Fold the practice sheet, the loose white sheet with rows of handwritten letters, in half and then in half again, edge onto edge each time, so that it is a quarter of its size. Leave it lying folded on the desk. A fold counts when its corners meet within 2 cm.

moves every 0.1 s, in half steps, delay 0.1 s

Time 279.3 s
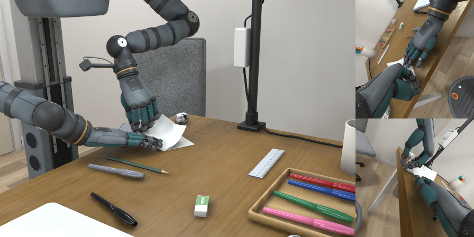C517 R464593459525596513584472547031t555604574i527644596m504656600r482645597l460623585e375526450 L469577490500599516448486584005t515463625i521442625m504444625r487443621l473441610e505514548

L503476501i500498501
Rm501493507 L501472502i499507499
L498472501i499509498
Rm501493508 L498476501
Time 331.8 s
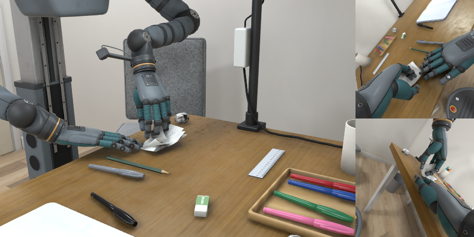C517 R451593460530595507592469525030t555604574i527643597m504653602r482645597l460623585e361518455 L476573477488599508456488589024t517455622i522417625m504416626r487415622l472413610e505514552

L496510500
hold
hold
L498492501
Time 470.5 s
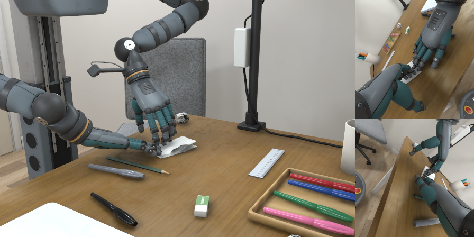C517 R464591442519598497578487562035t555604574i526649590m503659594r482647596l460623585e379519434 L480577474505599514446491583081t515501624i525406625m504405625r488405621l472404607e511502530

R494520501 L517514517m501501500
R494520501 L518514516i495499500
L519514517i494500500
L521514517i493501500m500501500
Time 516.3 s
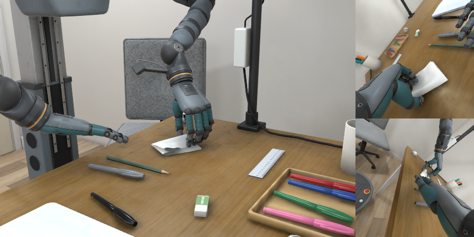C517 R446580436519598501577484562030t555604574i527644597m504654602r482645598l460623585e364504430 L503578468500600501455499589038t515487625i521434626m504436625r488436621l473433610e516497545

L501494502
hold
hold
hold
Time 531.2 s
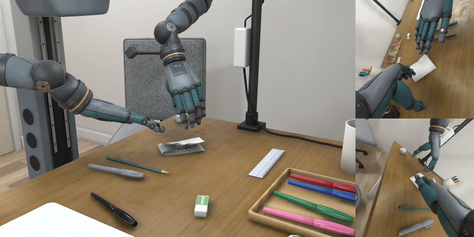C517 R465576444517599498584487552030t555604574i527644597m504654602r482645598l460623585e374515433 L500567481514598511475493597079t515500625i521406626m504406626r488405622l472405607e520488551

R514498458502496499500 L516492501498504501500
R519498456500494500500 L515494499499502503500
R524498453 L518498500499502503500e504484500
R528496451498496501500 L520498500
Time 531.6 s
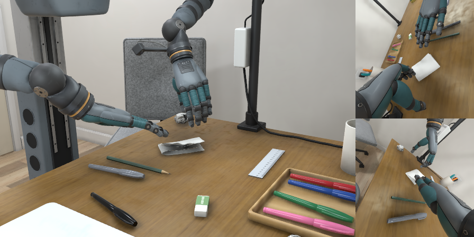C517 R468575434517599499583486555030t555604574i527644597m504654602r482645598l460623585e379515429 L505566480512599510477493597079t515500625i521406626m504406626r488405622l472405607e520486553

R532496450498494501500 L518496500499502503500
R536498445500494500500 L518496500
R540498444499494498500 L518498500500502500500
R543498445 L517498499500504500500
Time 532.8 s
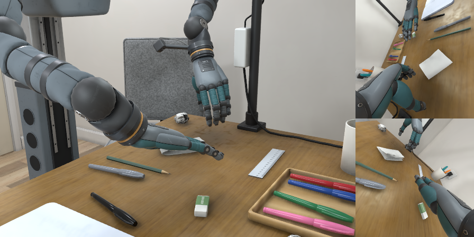C517 R495575401517599501577486562030t555604574i527644597m504654602r482645598l460623585e420512422 L516565479509599509482493598079t515500625i521406626m504406626r488405622l472405607e522480553

hold
R498498501
hold
hold
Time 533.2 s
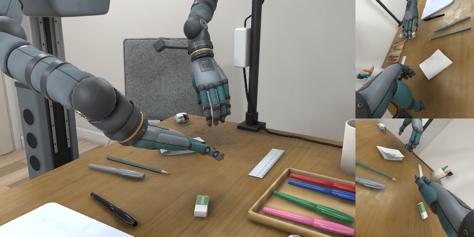C517 R494575401517599500577487562030t555604574i527644597m504654602r482645598l460623585e420512422 L516565479509599509482493598079t515500625i521406626m504406626r488405622l472405607e522480553

hold
L496500502
hold
hold
hold
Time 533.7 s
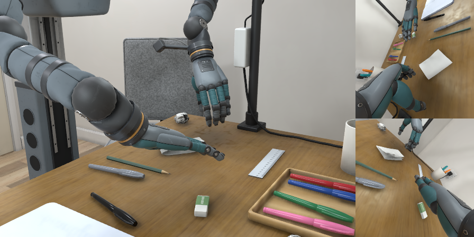C517 R495575401517599500577487562030t555604574i527644597m504654602r482645598l460623585e420512422 L515565479509599509482493598079t515500625i521406626m504406626r488405622l472405607e522480553

R495498504500498500500 L494500496498500501500t500495500i500503500m500505500r500505500l500505502
R491498504500496500500 L487502491499500503500t500490500i500509500m500511500r500510500l500511502
R491498504500494500500 L483502488t500489500i500510500m500512500r500511500l500512502
R491498504500494500500 L483502488t500490500i500509500m500505500r500510500l500505500
R491498504500494500500 L483502488498498501500t500497500i500502500m500505500r500505500l500502500
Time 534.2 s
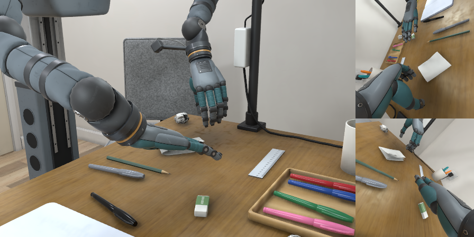C517 R494575401517599500576487564030t555604574i527644597m504654602r482645598l460623585e420512422 L514565477508599508482493598066t515494625i521412626m504413626r488412622l473414609e522481552

R489500505500494500500 L481500489t500497500i500503500r500503500
R489500505500494500500 L480502490499498503500i500501500m500502500
R486498504500492500500 L477504489t500488499i500506499m500503499
R486498504500492500500 L476502487498500501500t500500499i500500499m500501500
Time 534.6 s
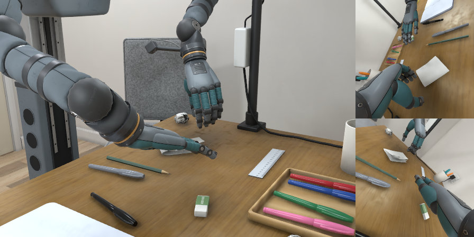C517 R492575402517599501573487567030t555604574i527644597m504654602r482645598l460623585e419511421 L510566474507599508481494598054t515488625i521418626m504420626r488419622l472417609e521483549

R488498503500494500500 L477502489498500501500t500501500i500501500
R487500506500494500500 L475504490499500503500m500499500e498506481
R487500506500492500500 L475504490497498504500
R489500505500492500500 L477502489497498504500
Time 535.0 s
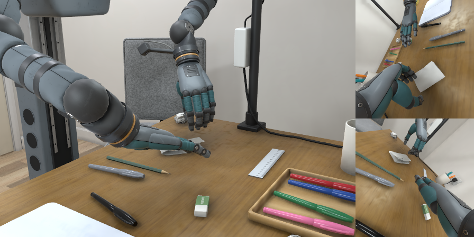C517 R490575402517599502569487571030t555604574i527644597m504654602r482645598l460623585e419511421 L505566471506600507481494598050t515485624i521420625m504421626r488420622l473417609e521485546

R489498505500492500500 L473502489497500504500
R489498505500492500500 L471502489497500504500
R487498506500492500500 L470502492497500504500
R487498506500494500500 L468504493497500504500
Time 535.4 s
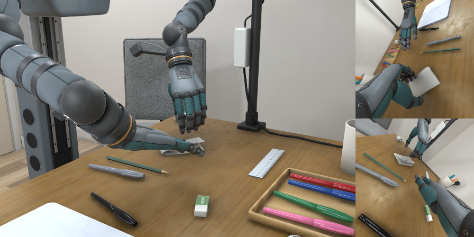C517 R488575403517599504565486575030t555604574i527644597m504654602r482645598l460623585e419511421 L500567468503600506480495598051t515486625i521420626m504420625r488420622l473417609e520488543

R487500506500494500500 L468504493497500504500
R489500505500492500500 L472504493497500504500
R489500505500492500500 L479504492
R489500505500494500500 L486508493498500501500
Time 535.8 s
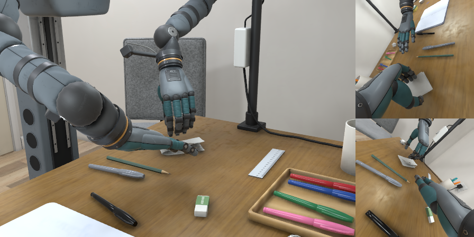C517 R485576403516599505560486579030t555604574i527644597m504654602r482645598l460623585e419510421 L492568465500600504480497598051t515486625i521420626m504420625r488420622l473417609e518492541

R489498505498494501500 L489512492
R489498505498494501500 L492518493
R489498505500494500500 L494522496e494508487
R489498505500494500500 L498522496
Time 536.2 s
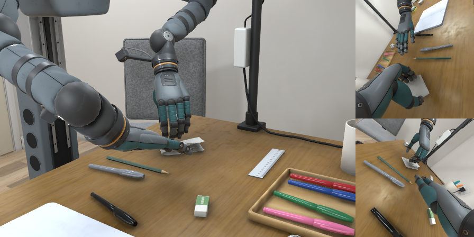C517 R483576404516599505556487582030t555604574i527644597m504654602r482645598l460623585e418510420 L490571463500600503480497598051t515486625i521420626m504420625r488420622l473417609e517495539

R492498506500494500500 L500518496
R492498506500494500500 L501518497
R494498505500496500500 L501516497
hold
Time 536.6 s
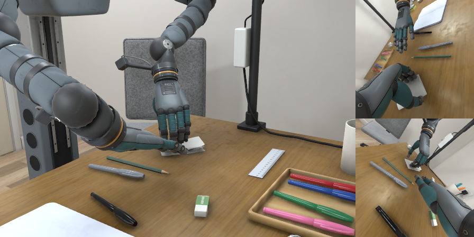C517 R481576404516599506552487584030t555604574i527644597m504654602r482645598l460623585e418510420 L490576462500600503480497598051t515486625i521420626m504420625r488420622l473417609e515497537

hold
L499500503
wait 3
R497496504
R498496505
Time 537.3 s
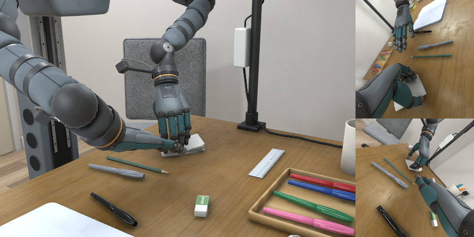C517 R481576404516599506551487585030t555604574i527644597m504654602r482645598l460623585e418510420 L490577462500600503480497598051t515486625i521420626m504420625r488420622l473417609e515498537

hold
hold
hold
L499502503496500500500
L500504504493500499500
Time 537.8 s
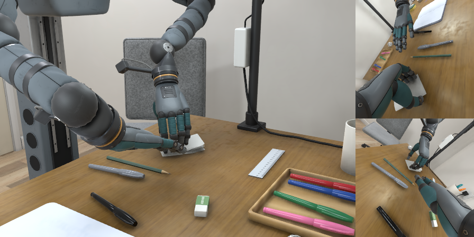C517 R481576404516599506551487585030t555604574i527644597m504654602r482645598l460623585e418510420 L490577462500600503480497598051t515486625i521420626m504420625r488420622l473417609e515498537

L498504505493500499500
L500502504493500499500
L500502504
L499502503497500499500
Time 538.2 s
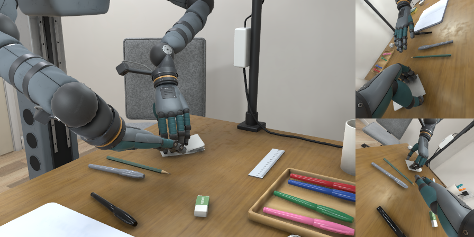C517 R481576404516599506551487585030t555604574i527644597m504654602r482645598l460623585e418510420 L490578462500600498480502598051t515486625i521420626m504420625r488420622l473417609e514500540

hold
hold
hold
L499500503
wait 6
L499502503503500501500
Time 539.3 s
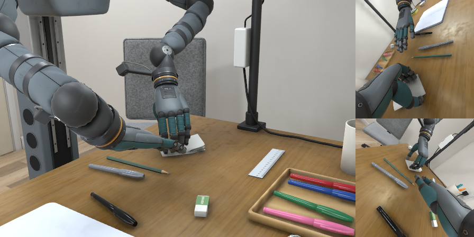C517 R481576404516599506551487585030t555604574i527644597m504654602r482645598l460623585e418510420 L490578462501600497480503598051t515486625i521420626m504420625r488420622l473417609e514500540

L500502500504500500500
Lt500501500
hold
L500500504500500500500
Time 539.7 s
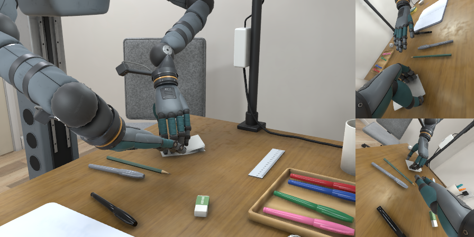C517 R481576404516599506551487585030t555604574i527644597m504654602r482645598l460623585e418510420 L490578462500600499480501598051t515486625i521421626m504420625r488420622l473417609e514500539

Li501499500
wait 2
Li500505500m500506500r500506500l500504500
Li500507500m500507500r500507500l499505500
Li500507500l500505500
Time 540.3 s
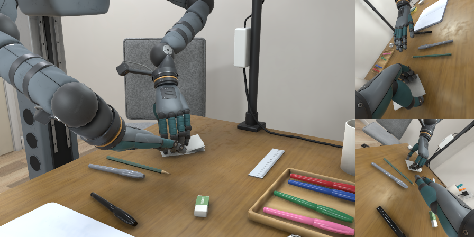C517 R481576404516599506551487585030t555604574i527644597m504654602r482645598l460623585e418510420 L490578462500600499480501598051t515486624i521421626m504421625r488421622l473418609e514500539

Lt500499500l500504500
hold
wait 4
Li500508500m500507500r500507500l500507500
hold
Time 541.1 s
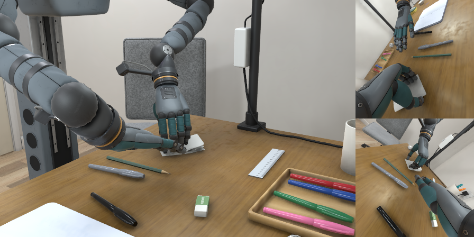C517 R481576404516599506551487585030t555604574i527644597m504654602r482645598l460623585e418510420 L490578462500600499480501598046t515488625i521426626m504427625r488426622l472425609e514500539

L499502503i500508500
Li500506499
L499502503
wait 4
Li500506500m500505500r500505500l500505500
hold
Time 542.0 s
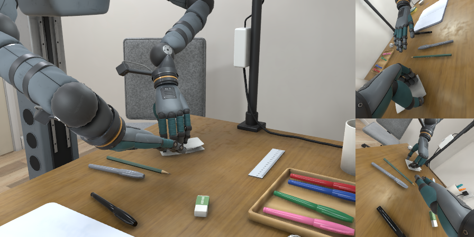C517 R481576404516599506551487585030t555604574i527644597m504654602r482645598l460623585e418510420 L490578462500600499480501598040t515488625i522432626m504434625r488434622l472432609e514500539

Li500507500
Li499507499
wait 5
Li500507499m500503500r500503500l500503500
hold
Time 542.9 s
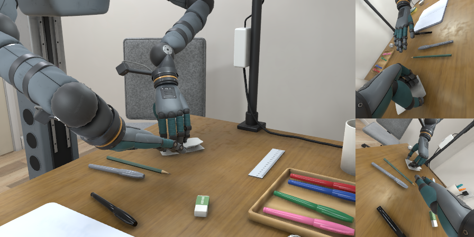C517 R481576404516599506551487585030t555604574i527644597m504654602r482645598l460623585e418510420 L490578461500600499481501598036t514489625i521437626m504439625r488438622l472437609e514500539

Li500507499
hold
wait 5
L500500504
L500498504
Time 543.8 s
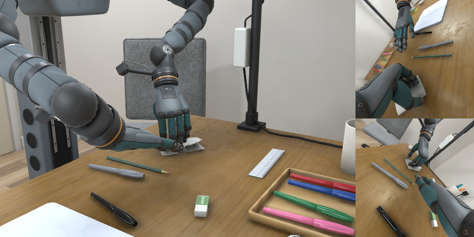C517 R481576404516599506551487585030t555604574i527644597m504654602r482645598l460623585e418510420 L490578462500600499481501598033t514489625i521440627m504442625r488441622l472439609e514500539

L499496503
L498492501
hold
hold
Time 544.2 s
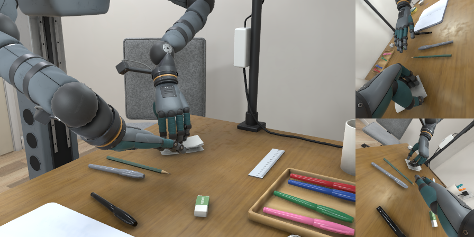C517 R481576404516599506551487585030t555604574i527644597m504654602r482645598l460623585e418510420 L490577462500600499480501598029t515486624i521444626m504442625r488441622l472439609e514499539

hold
L500490504t500488500i500494500m500492500r500492500l500492500
L498480505t500493500i500485500m500487500r500488500l499487500
L498476505t500501500i500483500m500481500r500484500l500482500
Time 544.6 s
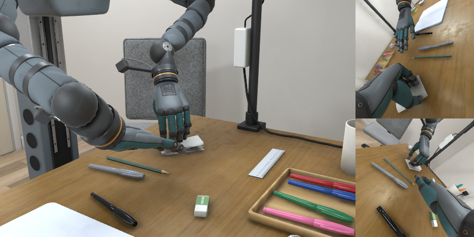C517 R481576404516599506551487585030t555604574i527644597m504654602r482645598l460623585e418510420 L490575462500600499480501598027t515481625i521441626m504438625r488437622l472435610e515499539

L498474505t500511500i500478500m500485501r500483500l500484500
L502472508t500516500i500479500m500483501r500480500l500482499
L506472513t500517500i500480500m500482500r500481500l501483497
L508476516l501489497
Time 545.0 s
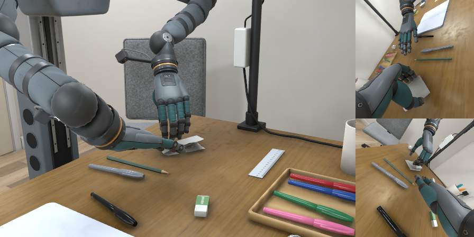C517 R481576404516599506551487585030t555604574i527644597m504654602r482645598l460623585e418510420 L490570463500600499480501598062t515492625i521414626m504416626r488414622l471412609e516496541

L505484520r500494499
L506490522504500498500
L507492523505500497500e507482506
L506494526505500496500
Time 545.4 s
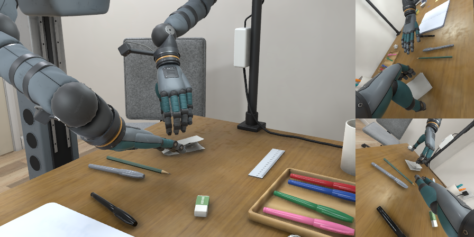C517 R481576404516599506551487585030t555604574i527644597m504654602r482645598l460623585e418510420 L492567467501600500480500598080t515501625i521406626m504406625r488406622l472404607e518493544

L507494530505500496500
L506496531506500495500
L507496530506500495500
L510498531506500495500
